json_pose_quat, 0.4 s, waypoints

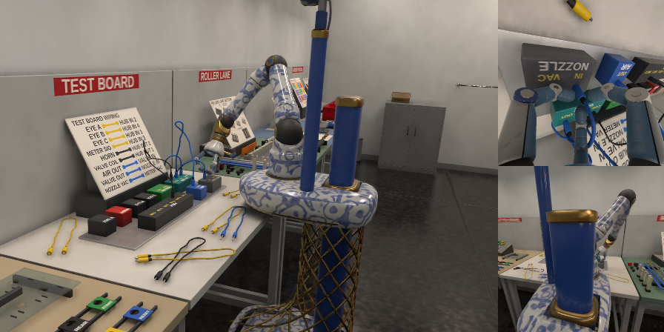R 428 -40 85, 15 48 -87, 26 83 50, 22, tips 0 -19 132, 17 10 132, -17 10 131. Base. Camera -354 1637 597, 32 -92 -25, -94 -34 5
{"arm": {"position": [0.428, -0.040, 0.085], "rotation": [0.038, 0.145, 0.955, 0.256], "gripper": 0.022, "thumb": [0.000, -0.019, 0.132], "index": [0.017, 0.010, 0.132], "middle": [-0.017, 0.010, 0.131]}, "base": [0.000, 0.000, 0.000]}

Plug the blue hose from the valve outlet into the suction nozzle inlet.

{"arm": {"position": [0.428, -0.043, 0.095], "gripper": 0.033, "thumb": [0.000, -0.025, 0.132], "index": [0.021, 0.012, 0.133], "middle": [-0.021, 0.012, 0.133]}}
